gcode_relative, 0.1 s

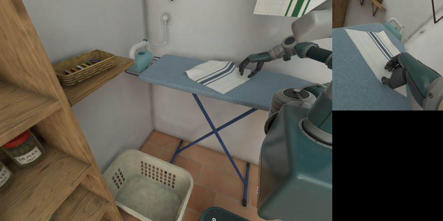R 180 -617 900, 25 2 -97, 97 6 25, 25, tips 15 28 124, 21 67 126, 4 68 125, -13 68 121, -27 70 109. Camera 221 311 1320, 33 -70 -63, -91 -42 0

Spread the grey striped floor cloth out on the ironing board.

G91 G1 X-5.0 Y1.7 Z-0.5 A-0.1 B0.1 C1.0 S29.3
